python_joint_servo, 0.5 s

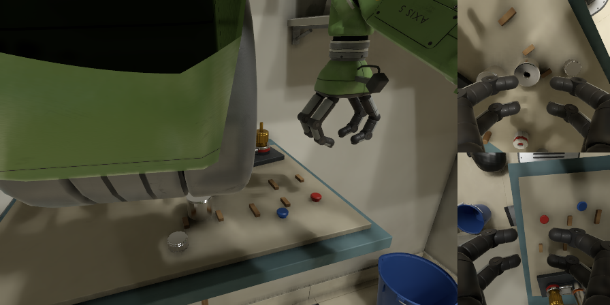R joints -14 -43 85 75 111 158 36, 382 -119 138, 0 0 -100, 0 100 0, 35, tips 19 -26 131, 18 25 131, -18 24 130, -18 -25 131. L joints -9 -51 96 61 49 -133 22, 398 149 110, 2 0 -100, -81 59 -1, 35, tips 18 26 131, 18 -26 131, -18 -24 130, -18 25 131. Torso joints 785. Base. Camera -35 187 336, 89 -21 -41, -24 -97 -3
right.servo_j([-0.252, -0.757, 1.477, 1.312, 1.942, 2.760, 0.621])
right.gripper.move(0.035)
right.move_thumb(0.019, -0.026, 0.131)
right.move_index(0.018, 0.025, 0.131)
right.move_middle(-0.018, 0.024, 0.130)
right.move_ring(-0.018, -0.025, 0.131)
left.servo_j([-0.153, -0.889, 1.677, 1.060, 0.850, -2.316, 0.378])
left.gripper.move(0.035)
left.move_thumb(0.018, 0.026, 0.131)
left.move_index(0.018, -0.026, 0.131)
left.move_middle(-0.018, -0.024, 0.130)
left.move_ring(-0.018, 0.025, 0.131)
torso.move(0.785)
base.move(0.000, 0.000, 0.000)

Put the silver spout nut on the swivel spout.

right.servo_j([-0.254, -0.757, 1.476, 1.314, 1.942, 2.759, 0.623])
left.servo_j([-0.072, -1.127, 1.656, 1.280, 0.823, -2.279, 0.411])
left.gripper.move(0.036)
left.move_middle(-0.018, -0.025, 0.130)
left.move_ring(-0.018, 0.024, 0.130)
